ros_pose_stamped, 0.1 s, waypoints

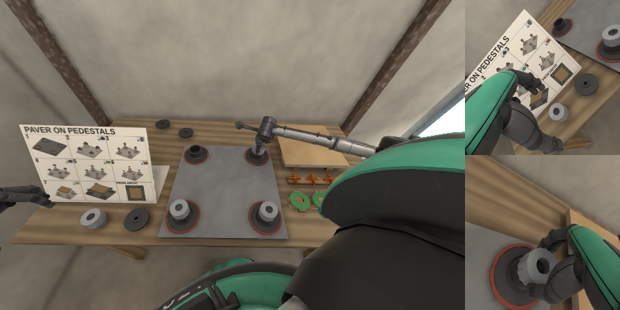R 491 -406 67, 1 0 -100, 71 -71 0, 50, tips 16 13 124, 24 78 125, 6 78 125, -10 43 56, -22 41 51. L 400 298 232, 0 0 -100, -71 70 0, 84, tips 15 2 124, 23 -96 126, 6 -96 125, -10 -40 66, -21 -39 59. Base. Head -28 45. Camera 98 -38 586, 58 -33 -74, -47 -88 3
right_pose: {position: {x: 0.4912, y: -0.4059, z: 0.0674}, orientation: {x: 0.924, y: 0.383, z: 0.003, w: 0.001}}
right_gripper: {position: 0.0495}
right_thumb: {thumb_x: 0.0161, thumb_y: 0.0133, thumb_z: 0.1244}
right_index: {index_x: 0.0244, index_y: 0.0781, index_z: 0.1252}
right_middle: {middle_x: 0.0064, middle_y: 0.0776, middle_z: 0.1253}
right_ring: {ring_x: -0.0100, ring_y: 0.0434, ring_z: 0.0557}
right_little: {little_x: -0.0217, little_y: 0.0414, little_z: 0.0507}
left_pose: {position: {x: 0.4005, y: 0.2980, z: 0.2318}, orientation: {x: -0.386, y: 0.922, z: -0.002, w: 0.000}}
left_gripper: {position: 0.0836}
left_thumb: {thumb_x: 0.0153, thumb_y: 0.0024, thumb_z: 0.1245}
left_index: {index_x: 0.0234, index_y: -0.0960, index_z: 0.1255}
left_middle: {middle_x: 0.0060, middle_y: -0.0964, middle_z: 0.1251}
left_ring: {ring_x: -0.0098, ring_y: -0.0398, ring_z: 0.0660}
left_little: {little_x: -0.0212, little_y: -0.0390, little_z: 0.0592}
base: {forward: 0.0000, left: 0.0000, turn_left: 0.000}
head: {pan: -0.487, tilt: 0.785}

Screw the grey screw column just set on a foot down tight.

right_pose: {position: {x: 0.4894, y: -0.4051, z: 0.0652}, orientation: {x: 0.943, y: 0.334, z: 0.001, w: 0.002}}
right_gripper: {position: 0.0347}
right_thumb: {thumb_x: 0.0192, thumb_y: 0.0477, thumb_z: 0.1154}
right_index: {index_x: 0.0221, index_y: 0.0602, index_z: 0.1215}
right_middle: {middle_x: 0.0062, middle_y: 0.0598, middle_z: 0.1203}
right_ring: {ring_x: -0.0102, ring_y: 0.0437, ring_z: 0.0556}
right_little: {little_x: -0.0209, little_y: 0.0405, little_z: 0.0516}
left_pose: {position: {x: 0.4006, y: 0.2975, z: 0.2319}, orientation: {x: -0.386, y: 0.922, z: -0.002, w: 0.000}}
left_gripper: {position: 0.0849}
left_thumb: {thumb_x: 0.0154, thumb_y: 0.0028, thumb_z: 0.1244}
left_index: {index_x: 0.0233, index_y: -0.0959, index_z: 0.1255}
left_middle: {middle_x: 0.0061, middle_y: -0.0966, middle_z: 0.1251}
left_ring: {ring_x: -0.0098, ring_y: -0.0398, ring_z: 0.0661}
left_little: {little_x: -0.0210, little_y: -0.0390, little_z: 0.0593}
base: {forward: -0.0004, left: 0.0004, turn_left: 0.000}
head: {pan: -0.473, tilt: 0.785}
